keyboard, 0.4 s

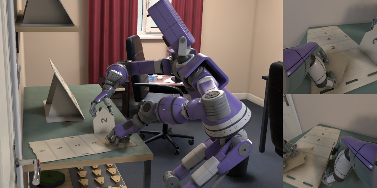R -165 569 1741, 23 86 -44, -89 0 -46, 26, tips 16 18 106, 16 75 108, 6 44 75, -10 40 66. L -87 633 1601, -22 87 44, 89 0 45, 18, tips 17 -24 106, 17 -70 108, 6 -44 74, -10 -41 66. Base. Camera 1460, 1 25 97, 100 -3 0

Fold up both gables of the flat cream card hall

R> d27 f19 s47 x1 index 0 0 -1
